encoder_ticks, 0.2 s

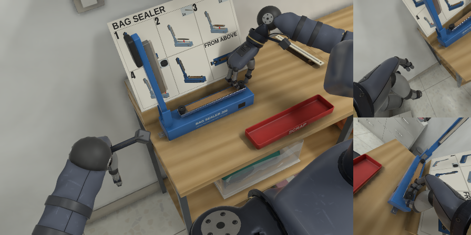R joints 74 35 -65 75 103 -80 -55, 583 -128 89, 0 0 -100, -3 100 0, 22, tips 17 29 124, 23 66 125, 6 65 125, -10 41 57, -22 41 52. L joints 68 98 -51 136 80 -71 42, 396 359 184, 0 0 -100, -100 0 0, 70, tips 15 -4 125, 24 -89 126, 6 -89 125, -10 -40 66, -22 -39 60. Torso joints 580. Base. Camera -74 310 810, 64 -19 -74, -41 -90 -12
2889,2441,1304,2904,3225,1142,1417,22,17,29,124,23,66,125,6,65,125,-10,41,57,-22,41,52,2821,3167,1465,3597,2961,1239,2528,70,15,-4,125,24,-89,126,6,-89,125,-10,-40,66,-22,-39,60,580,0,0,2048

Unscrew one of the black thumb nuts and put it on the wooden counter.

2889,2504,1273,3022,3145,1267,1668,27,17,27,124,23,70,125,6,67,125,-10,41,58,-21,41,52,2821,3168,1465,3596,2963,1240,2527,70,15,-4,125,24,-89,126,6,-90,125,-10,-40,66,-21,-39,60,580,0,0,2048
